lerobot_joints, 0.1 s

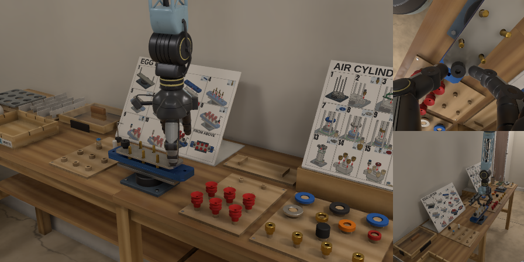R joints 10 71 0 106 -13 3 -27, 603 -90 899, 0 0 -100, 86 51 0, 33, tips 0 -29 176, 30 125 157, 0 27 178, -30 125 157. Torso joints 874. Base. Camera -279 -722 1381, 79 50 -36, 53 -85 -1
{"j1.pos": 9.7, "j2.pos": 71.2, "j3.pos": 0.4, "j4.pos": 106.2, "j5.pos": -13.1, "j6.pos": 2.7, "j7.pos": -26.8, "grip.pos": 22, "thumb_x.pos": 0.0, "thumb_y.pos": -29.1, "thumb_z.pos": 175.9, "index_x.pos": 30.3, "index_y.pos": 124.5, "index_z.pos": 156.6, "middle_x.pos": 0.0, "middle_y.pos": 26.9, "middle_z.pos": 178.1, "ring_x.pos": -30.3, "ring_y.pos": 124.6, "ring_z.pos": 157.2, "t1.pos": 873.9, "forward.pos": 0.0, "left.pos": 0.0, "turn_left.pos": 0.0}

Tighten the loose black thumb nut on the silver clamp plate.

{"j1.pos": 9.7, "j2.pos": 71.2, "j3.pos": 0.4, "j4.pos": 106.2, "j5.pos": -13.0, "j6.pos": 2.8, "j7.pos": -26.6, "grip.pos": 19, "thumb_x.pos": 0.0, "thumb_y.pos": -26.1, "thumb_z.pos": 175.9, "index_x.pos": 30.3, "index_y.pos": 124.6, "index_z.pos": 156.5, "middle_x.pos": 0.0, "middle_y.pos": 23.9, "middle_z.pos": 178.1, "ring_x.pos": -30.3, "ring_y.pos": 124.5, "ring_z.pos": 157.4, "t1.pos": 873.9, "forward.pos": 0.0, "left.pos": 0.0, "turn_left.pos": 0.0}
